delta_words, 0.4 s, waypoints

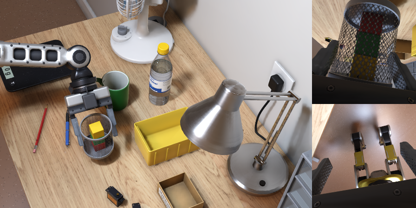R -229 804 288, 0 100 0, -32 0 -95, 110. L -91 1071 821, 28 69 -66, 94 -6 34, 79. Camera 1176, 4 75 66, 100 -6 0

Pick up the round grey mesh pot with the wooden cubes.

R right 0 L right 11 up 53 away 9 tipaway 15 cw 4 tipright 6 close 11
